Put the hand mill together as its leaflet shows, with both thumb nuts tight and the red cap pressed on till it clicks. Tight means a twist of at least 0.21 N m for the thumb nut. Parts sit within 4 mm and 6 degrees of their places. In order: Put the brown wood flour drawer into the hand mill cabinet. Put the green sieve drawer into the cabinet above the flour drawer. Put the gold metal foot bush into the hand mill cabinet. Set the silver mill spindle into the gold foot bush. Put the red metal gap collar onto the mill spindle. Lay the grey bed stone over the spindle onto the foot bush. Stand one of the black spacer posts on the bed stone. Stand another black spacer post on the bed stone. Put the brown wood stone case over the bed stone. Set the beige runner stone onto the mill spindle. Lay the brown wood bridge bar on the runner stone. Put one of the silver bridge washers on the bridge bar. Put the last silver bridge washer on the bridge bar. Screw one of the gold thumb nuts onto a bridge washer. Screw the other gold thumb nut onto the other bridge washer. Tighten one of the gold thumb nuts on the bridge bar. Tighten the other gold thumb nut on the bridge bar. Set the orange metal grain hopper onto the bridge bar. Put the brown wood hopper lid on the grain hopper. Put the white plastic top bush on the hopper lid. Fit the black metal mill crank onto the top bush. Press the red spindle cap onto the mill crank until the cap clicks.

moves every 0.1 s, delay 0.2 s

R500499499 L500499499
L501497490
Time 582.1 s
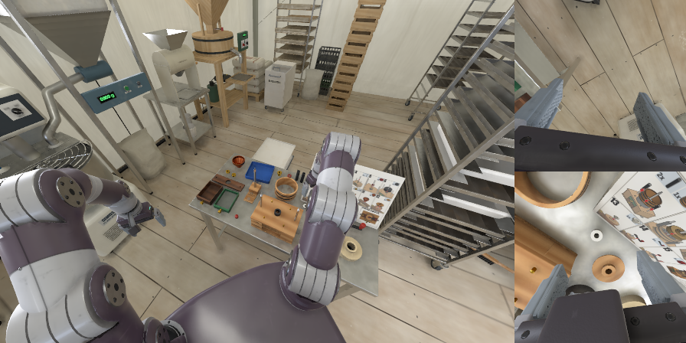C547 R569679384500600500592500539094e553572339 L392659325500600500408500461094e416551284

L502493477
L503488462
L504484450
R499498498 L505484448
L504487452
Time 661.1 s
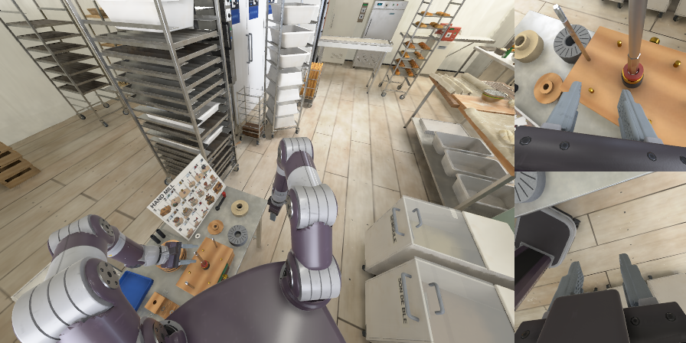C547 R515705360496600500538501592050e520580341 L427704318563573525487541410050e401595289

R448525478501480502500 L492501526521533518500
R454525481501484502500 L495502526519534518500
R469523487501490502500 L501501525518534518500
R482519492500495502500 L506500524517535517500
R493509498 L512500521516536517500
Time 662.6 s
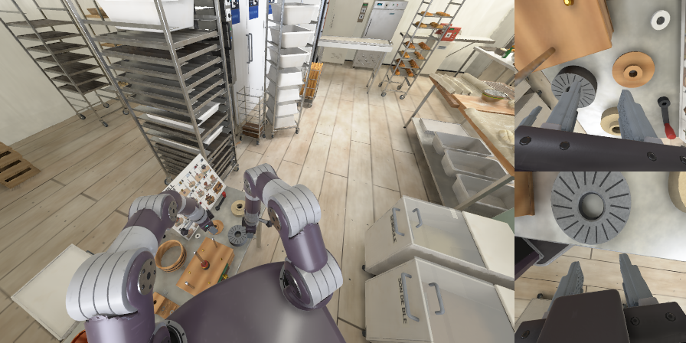C547 R489721349493600500505500600050e501596333 L443707347521598505446507584050e434593304

L515524505501533508500
L507525501500523505500
L502522498501514503500
L500513498501506501500
L499504498
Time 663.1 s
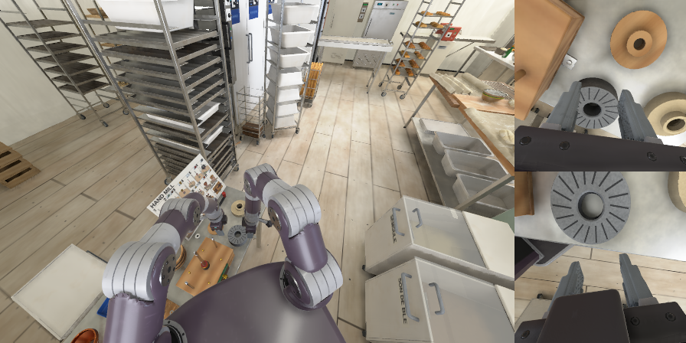C547 R489721349493600500505500600050e500596333 L451719350508600499502501600050e445605309

hold
hold
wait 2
R500499498
hold
hold
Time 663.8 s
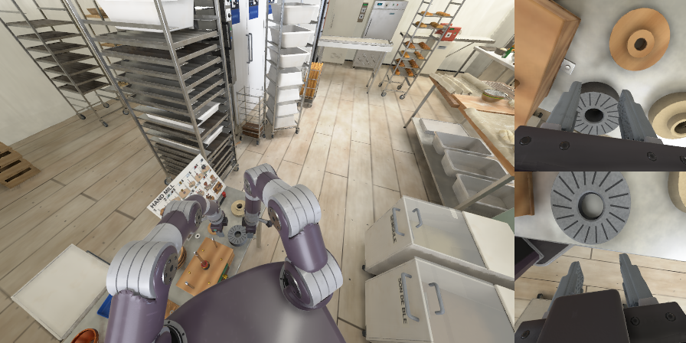C547 R489721348493600500505500600050e501596333 L451721350507600500505500600050e446607309

hold
R499509499 L502509500
R498519499 L504519500
R498524499 L504524501
R497522500 L504523501
R497520500 L505521500
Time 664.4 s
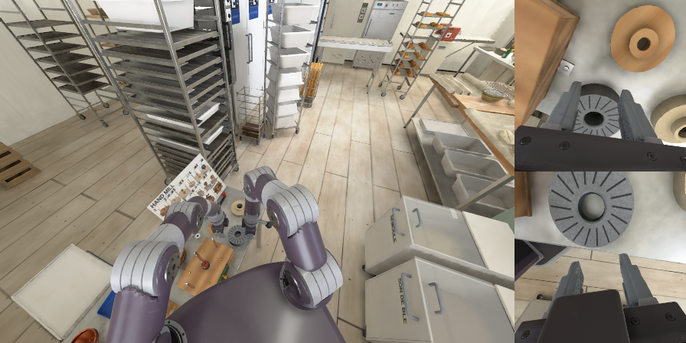C547 R488726349493600500505500600050e500603333 L452726350507600499505500600050e446614310

R496516500 L505517499
R497508499 L503509499
hold
R500499499
hold
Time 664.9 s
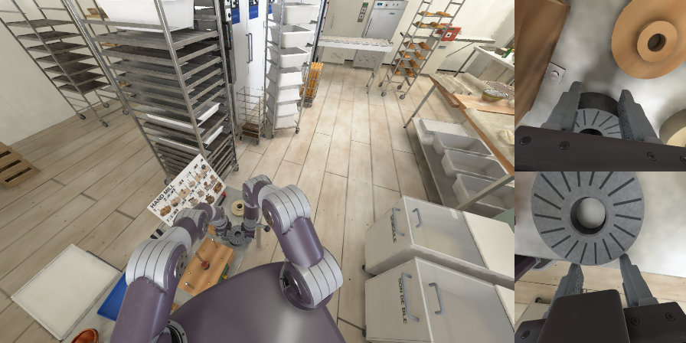C547 R487735349493600500505500600050e499610333 L454735351507600500505500600050e448622310

R500499499
R497499499 L503499499
R494499499 L505499498
R493499499 L507499498
R492499500 L508499499
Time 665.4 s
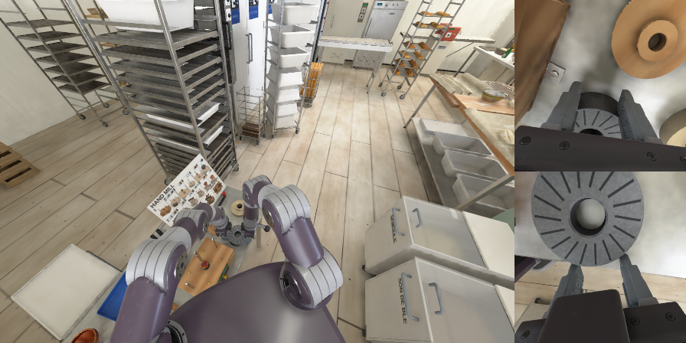C547 R486735349493600500505500600050e498610333 L455735351507600500505500600050e448621310

hold
R492497501 L508497500
R492485501 L508486500
R492471502 L507471501
R491460502 L507459502
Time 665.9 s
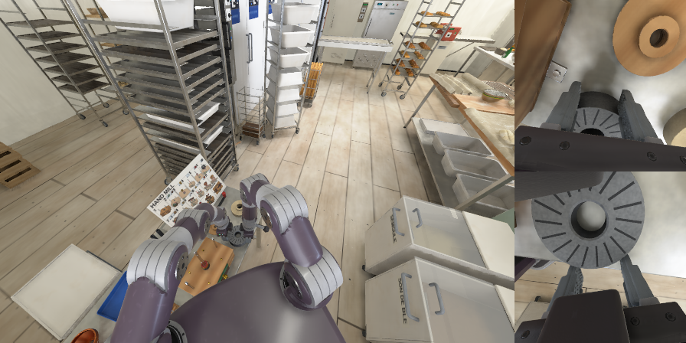C547 R486734348495600500505500600052e496607334 L455735349505600499507501600050e449619309

R491456501 L507455501
R491454502 L507453501
R490454502 L507453501
R490454502 L506454501
R490455500 L506454500
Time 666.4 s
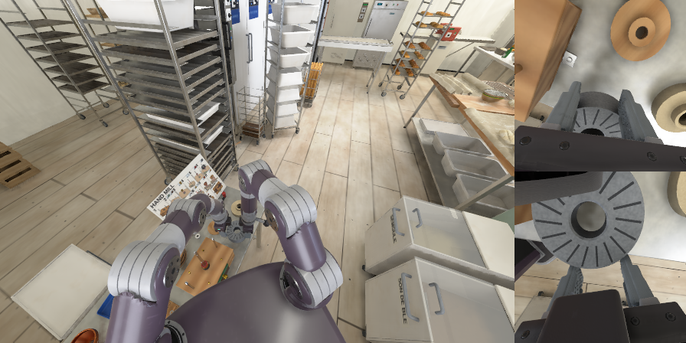C547 R486714348495600500505500600052e497586333 L455714349504600500507500600051e449599307

R489454499 L505453499
R488453497 L504454497
R487454496 L503455495
R486454494 L502455494
R484456492 L500456492
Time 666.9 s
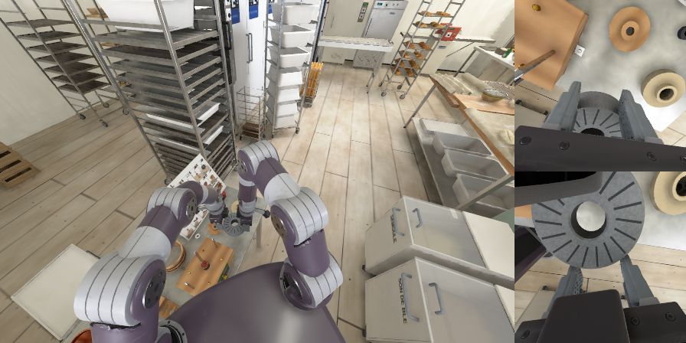C547 R485692346496600500505500600052e499566325 L454692348504600500507500600051e448580301

R483458490 L499458490
R483465489 L499465489
R483472490 L500472490
R486482494 L503483494
hold
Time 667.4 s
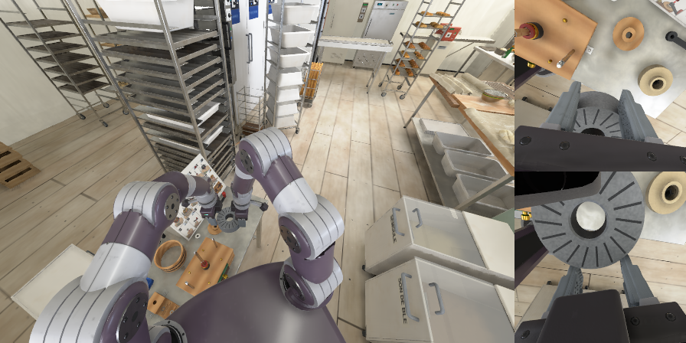C547 R482674342496600500505500600052e502554316 L451674344504600500507500600051e446568294

L507497501
hold
hold
hold
R488487494 L504487494
